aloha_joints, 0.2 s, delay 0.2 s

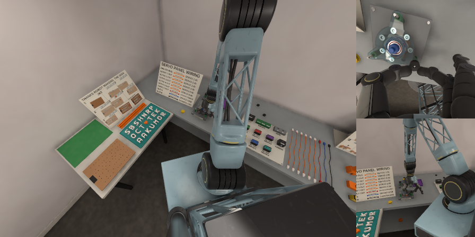R joints 14 34 -9 129 17 18 91, 521 -181 61, 1 0 -100, -62 -79 0, 10, tips 0 -20 156, 30 99 175, 0 13 158, -30 96 176. Torso joints 502. Base. Camera 8 188 872, 54 -14 -83, -24 -97 0
[0.243, 0.595, -0.154, 2.245, 0.291, 0.314, 1.587, 0.07, 0.000, -0.020, 0.156, 0.030, 0.099, 0.175, 0.000, 0.013, 0.158, -0.030, 0.096, 0.176, 0.502, 0.000, 0.000, 0.000]

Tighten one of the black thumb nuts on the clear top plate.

[0.250, 0.599, -0.158, 2.224, 0.293, 0.332, 1.590, 0.02, 0.000, -0.023, 0.156, 0.030, 0.099, 0.175, 0.000, 0.014, 0.158, -0.030, 0.097, 0.176, 0.502, 0.000, 0.000, 0.000]
